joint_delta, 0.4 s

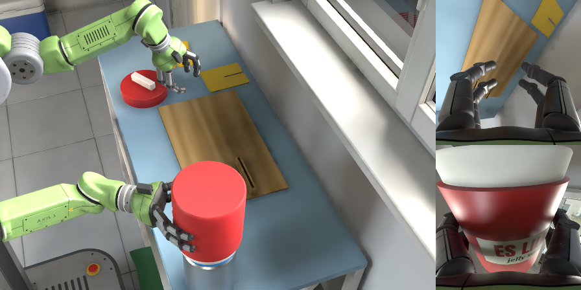R joints -13 -31 -3 111 -90 -62 38, 415 -317 273, 80 -60 9, 60 80 0, 126, tips 19 -80 142, 18 74 146, -18 73 146, -18 -80 143. L joints -8 -21 56 75 139 106 0, 538 160 221, 38 6 -92, 82 43 37, 40, tips 18 28 146, 18 -28 146, -18 -29 146, -18 28 146. Torso joints 831. Base. Camera 213 -939 1169, 25 64 -73, 93 -37 -1

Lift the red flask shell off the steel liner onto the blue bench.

R498492506515504501487497t500523507i500461506m500457505r500544509 L454477541505496525329499t500500500i500499500m500500500r500501500 B500500500
